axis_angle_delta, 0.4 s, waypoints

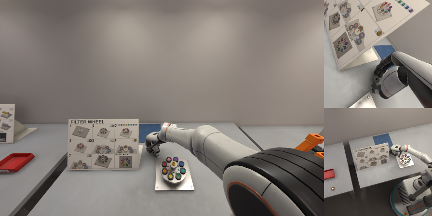R 540 199 23, 0 -1 -100, 83 56 0, 35, tips 21 38 176, 34 94 178, 9 94 178, -14 57 94, -30 55 85. Base. Camera 32 155 629, 88 -2 -47, -3 -100 0

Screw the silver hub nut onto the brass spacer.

position: 0.0 0.0 0.0; gripper: 2.3; thumb: 0.0 0.6 0.0; index: 0.0 -0.8 0.0; middle: 0.0 -0.7 0.0; ring: 0.0 0.0 0.0; little: 0.1 0.0 0.0
base: 0.0 0.0 0.0
